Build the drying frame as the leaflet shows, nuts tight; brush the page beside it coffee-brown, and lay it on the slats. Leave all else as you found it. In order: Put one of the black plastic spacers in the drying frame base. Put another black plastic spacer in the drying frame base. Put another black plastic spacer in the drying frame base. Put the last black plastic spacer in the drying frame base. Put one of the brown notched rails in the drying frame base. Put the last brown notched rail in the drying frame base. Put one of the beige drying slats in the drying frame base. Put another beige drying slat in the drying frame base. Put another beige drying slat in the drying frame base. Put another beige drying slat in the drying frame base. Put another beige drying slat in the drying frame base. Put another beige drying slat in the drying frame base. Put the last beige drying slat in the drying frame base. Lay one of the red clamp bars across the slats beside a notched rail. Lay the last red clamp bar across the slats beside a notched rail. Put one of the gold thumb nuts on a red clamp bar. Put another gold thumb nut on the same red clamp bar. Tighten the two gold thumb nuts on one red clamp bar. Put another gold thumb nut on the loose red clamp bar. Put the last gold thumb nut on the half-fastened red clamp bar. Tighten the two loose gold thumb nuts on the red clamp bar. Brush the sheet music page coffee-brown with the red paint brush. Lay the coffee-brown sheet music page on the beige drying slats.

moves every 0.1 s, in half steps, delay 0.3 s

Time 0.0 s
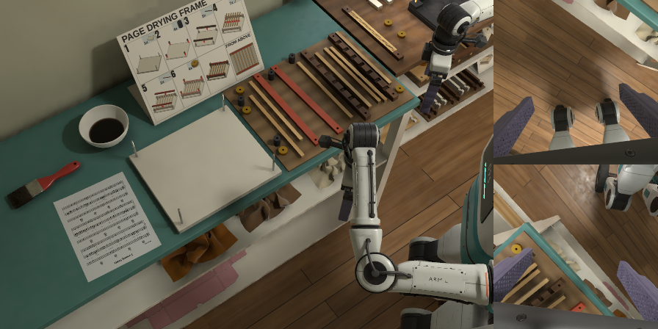C557 R620811511500600500475500403128e687753545 L561830439500600500526500597128e565792370

hold
R500494500 L500494500
R500480500e500480500 L500480500e500482500
R500464500e500464500 L500466500e500464500
R500460500e500458500 L500460500e500458500
R500466500e499464502 L500466500e501464498
R500478500e499476502 L500478500e498476499
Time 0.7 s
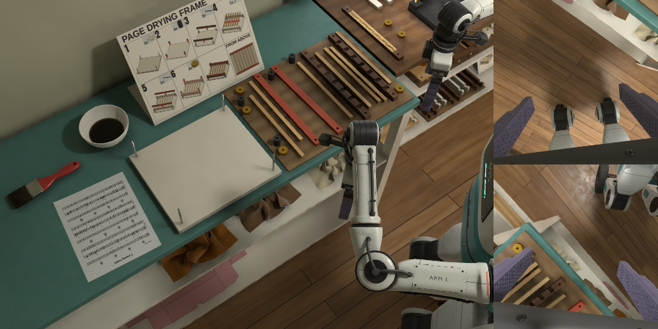C557 R620807511500600500475500403128e687751545 L561826439500600500525500597128e565790370

hold
R500500500
hold
hold
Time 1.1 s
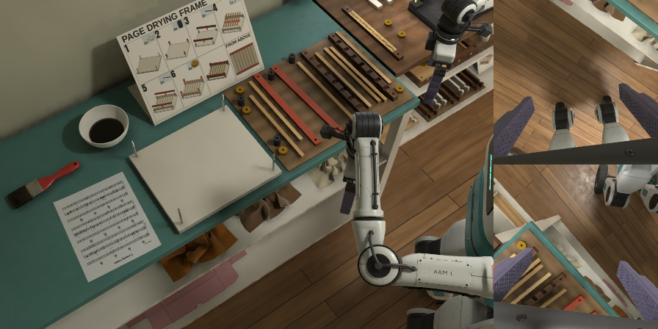C557 R620801511500600500475500403128e687744545 L561820439500600500526500597128e565782370

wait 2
R499500502500502500500
R499500504499506502500
R500500507499510502500e507506500
R498500511497514501500
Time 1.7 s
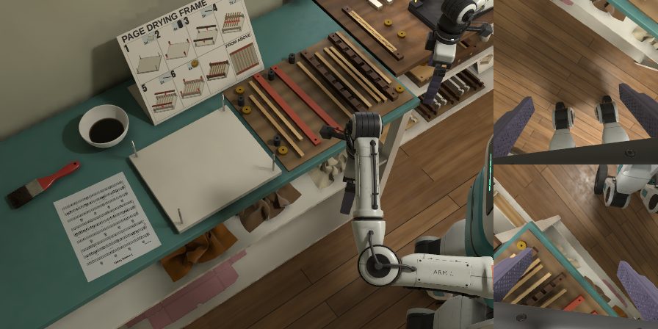C557 R620801511500600500475500403128e687744545 L561820439500600500526500597128e565783370

R497500512496518502500e509510501
R497502515496522502500e513514502
R498502518496526502500e515518503
R495502518495528504500e513520502
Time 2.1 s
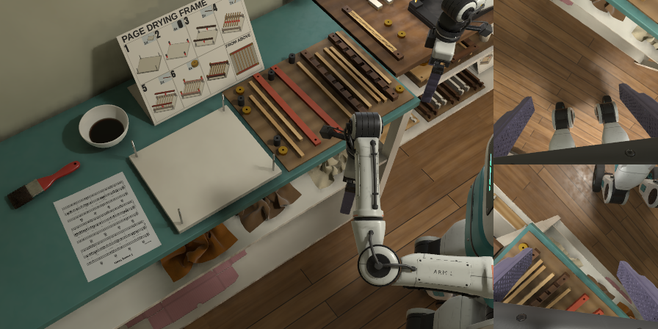C557 R620801513499600499468499405128e688745545 L561820439500600500526500597128e565783370

R495504518493530503500e512522503
R495506518492532502500e509526504
R494508520492534502500e508526503
R492510519492534502500e505530503
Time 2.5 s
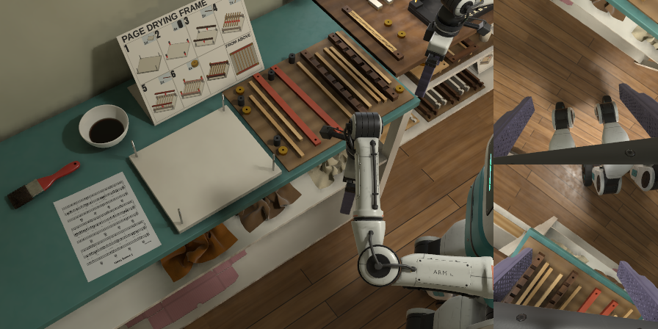C557 R619802516496600495451494413128e691749546 L561820439500600500526500597128e565783370

R489510517490534501500e501532506
R487512516489536498500e496530507
R486514515489536498500e493532507
R482514512491536496500e490532508
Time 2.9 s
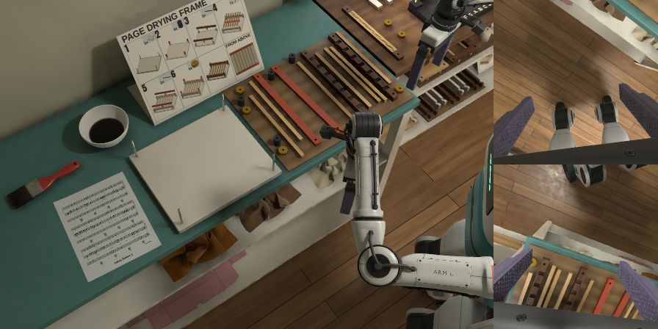C557 R618803520493599490431488429128e693755547 L561820439500600500526500597128e565783370

R481514511492534497500e482528510
R480516509493532496500e477526509
R477512506494532494500
R477512506494532494500
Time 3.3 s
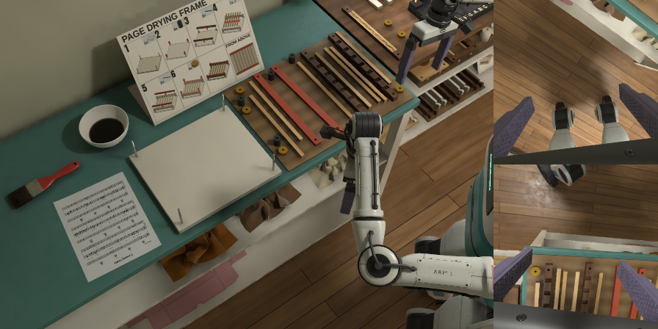C557 R614806523491598484414484452128e691762548 L561820439500600500526500597128e565783370

R476510508495530492500e472514506
R476510508498528492500
R476508508501528491500
R477506509503528492500e473490504 Le498502499
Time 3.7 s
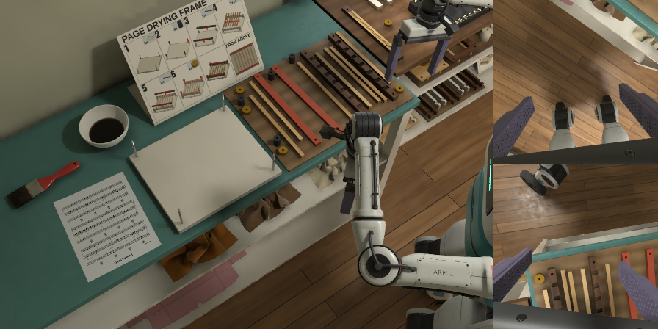C557 R610809525491598481404486475128e686767549 L561820439500600500526500597128e565783370

R476502511504526493500e479474503 Le498500499
R476498515505530492500e476474501
R476496518507534490500e470476502 Le498498499
R481496518510528492500e477478499
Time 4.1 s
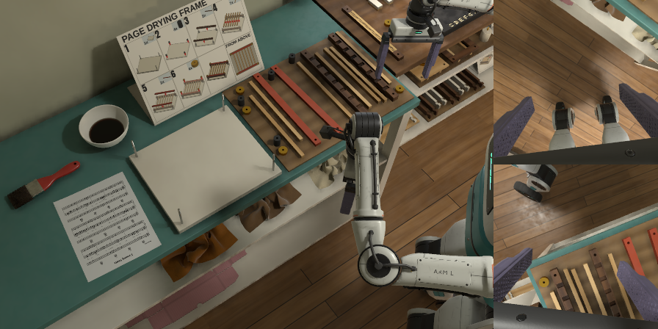C557 R605811526494598482400493494128e679770551 L561820439500600500526500597128e565782370

R486496517509522494500e481484500
R489492517508520495500e484482499
R491492518509520497500e487482498
R492492516509518497500e487484498
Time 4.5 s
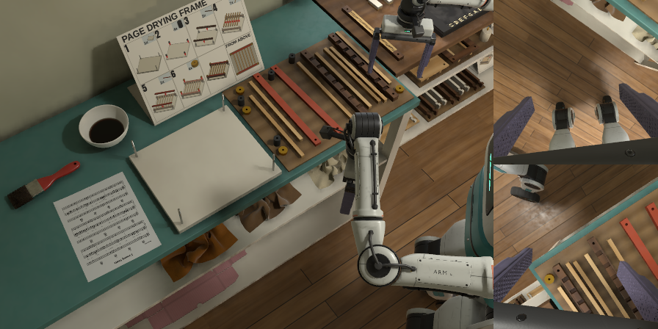C557 R600810530497599488401498515128e673765551 L561820439500600500526500597128e565782370

R493494514508516498500e489484498
R496494514507512497500e494484498
R497494512506510499500
R497494508506508499500
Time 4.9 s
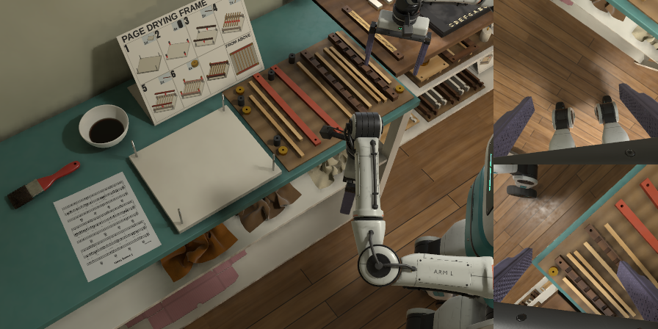C557 R598809533499600495405500530128e670761551 L561820439500600500526500597128e565782370

R499496504503504499500
hold
hold
hold
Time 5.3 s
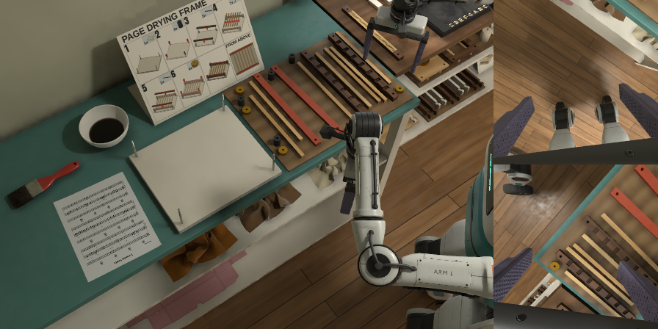C557 R597807536500600500407500538128e668759550 L561820439500600500526500597128e565782370

B500500504
B500500515
B500500530
R497500498 L498500496 B500500545
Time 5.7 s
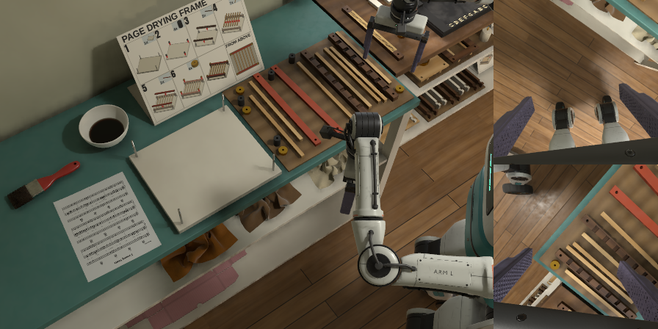C557 R597807536500600500408500538128e668759550 L561820439500600500525500597128e565782370

B500500557
B500500565
R498500499 B500500569
B500500569
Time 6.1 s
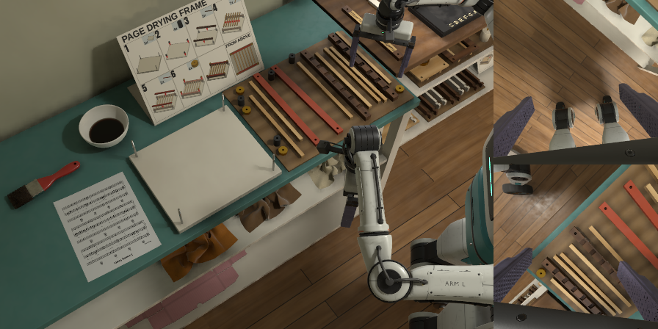C557 R584807528500600500404500528128e657759550 L559820427500600500515500599128e569782361

B500500565
B500500557
B500500545
R501500503 B500500531
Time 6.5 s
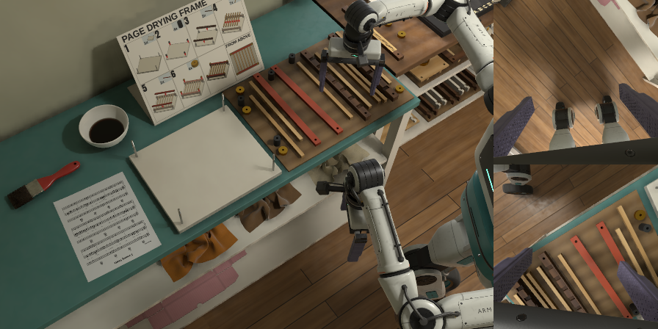C557 R562807508500600500400500508128e629759545 L558820404500600500495500600128e581782342

B500500515
R502500504 L501500503 B502500504
B508500499
B516500499
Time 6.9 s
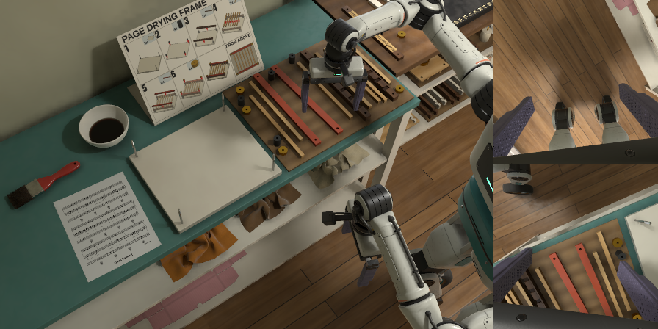C557 R551807494500600500400500496128e610759538 L560820391500600500482500598128e592782330

B523500500
B530500500
B537500500
B544500500
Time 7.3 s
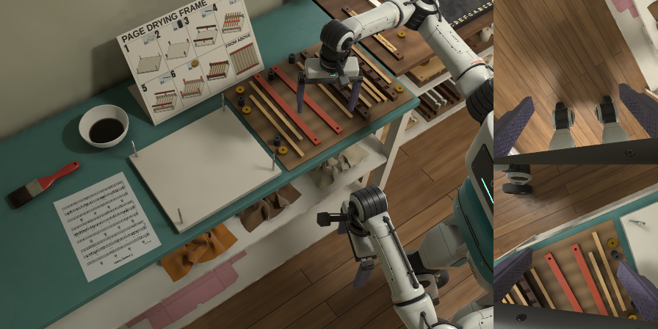C557 R547807494500600500400500496128e607759537 L555820390500600500482500598128e589782329

B549500500
B554500499
B558500499
B562500500
